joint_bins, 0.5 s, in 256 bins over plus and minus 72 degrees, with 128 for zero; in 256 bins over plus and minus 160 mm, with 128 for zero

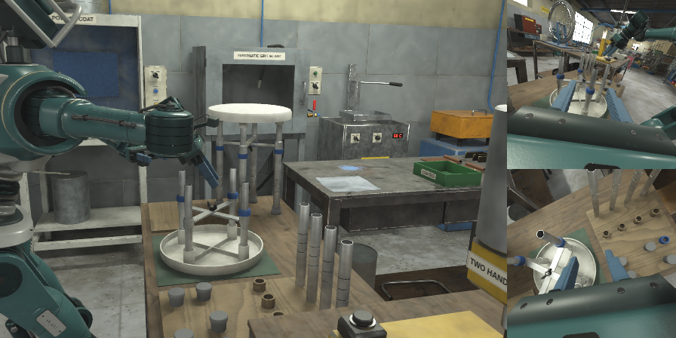R joints 86 66 -88 134 -124 96 99, 420 -292 283, 45 -29 -85, -54 -84 0, 50. L joints 69 59 -102 91 12 54 -128, 458 143 250, 12 -99 0, -99 -12 0, 56. Torso joints 403. Base. Camera -176 -1268 607, 58 78 -25, 81 -59 2

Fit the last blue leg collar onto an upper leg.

119 158 127 130 122 118 127 115 128 128 128 128 128 128 128 129 128 128 128 128
